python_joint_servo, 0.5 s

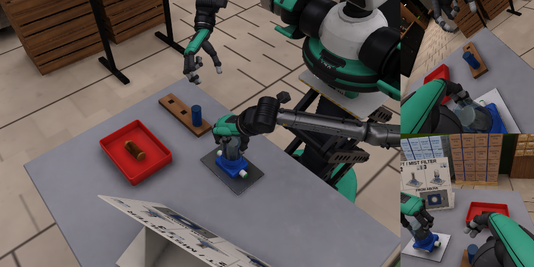R joints 89 91 -67 131 -83 47 -125, 451 -186 194, 0 64 -77, 100 0 0, 65, tips 15 7 124, 24 86 125, 6 87 125, -9 40 66, -21 39 60. L joints 112 38 -100 94 117 -54 -31, 520 19 109, 1 0 -100, -18 98 0, 48, tips 18 -13 125, 23 -76 126, 5 -75 125, -10 -43 56, -22 -42 51. Torso joints 206. Base. Camera 904 468 809, -36 -57 -74, -82 57 -5
right.servo_j([1.545, 1.586, -1.163, 2.292, -1.442, 0.813, -2.176])
right.gripper.move(0.065)
right.move_thumb(0.015, 0.007, 0.124)
right.move_index(0.024, 0.086, 0.125)
right.move_middle(0.006, 0.087, 0.125)
right.move_ring(-0.009, 0.040, 0.066)
right.move_little(-0.021, 0.039, 0.060)
left.servo_j([1.947, 0.657, -1.740, 1.638, 2.037, -0.937, -0.535])
left.gripper.move(0.048)
left.move_thumb(0.018, -0.013, 0.125)
left.move_index(0.023, -0.076, 0.126)
left.move_middle(0.005, -0.075, 0.125)
left.move_ring(-0.010, -0.043, 0.056)
left.move_little(-0.022, -0.042, 0.051)
torso.move(0.206)
base.move(0.000, 0.000, 0.000)

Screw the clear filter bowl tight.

right.servo_j([1.551, 1.587, -1.158, 2.292, -1.436, 0.818, -2.176])
right.move_thumb(0.015, 0.006, 0.124)
right.move_ring(-0.010, 0.040, 0.065)
left.servo_j([1.942, 0.648, -1.730, 1.615, 2.077, -0.968, -0.610])
left.gripper.move(0.033)
left.move_thumb(0.017, -0.059, 0.109)
left.move_index(0.021, -0.052, 0.119)
left.move_middle(0.005, -0.053, 0.118)
left.move_little(-0.021, -0.042, 0.051)
torso.move(0.204)
